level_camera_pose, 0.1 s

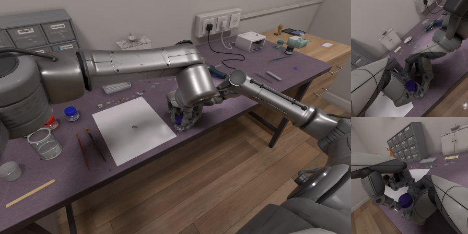R 18 458 464, -48 57 -67, -81 0 58, 33, tips 14 24 134, 27 72 135, 8 74 135, -11 47 60. L 19 434 460, -1 100 1, 38 2 -92, 16, tips 15 -29 133, 16 -74 135, 7 -48 68, -11 -47 60. Camera 1229, 0 68 73, 100 0 0
R504614366452557433419500558033t500500500i500500500m500500500r500500500 L505608365499600501538502408016t500500500i500500500m500500500r500500500

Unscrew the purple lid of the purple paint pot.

R505615366452557434419500559018t509541485i496482495m498478489 L505608365499600501538501408002t513462484i507537485
